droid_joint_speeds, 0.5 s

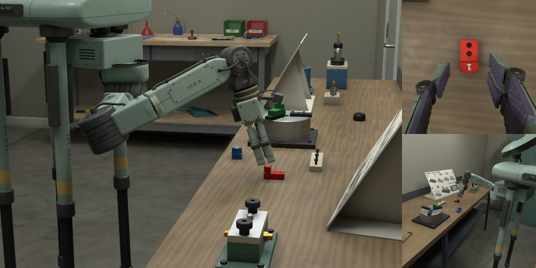R joints 70 86 -65 120 89 -98 -149, 686 -74 64, 30 9 -95, 29 -96 0, 50. Torso joints 618. Base. Camera 1251 -1548 492, -44 87 -23, 89 45 -1

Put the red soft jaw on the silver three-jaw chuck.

[-0.01, -0.08, -0.16, 0.01, -0.15, 0.10, -0.01, 0.59, 0.006, 0.000, 0.000, 0.000]
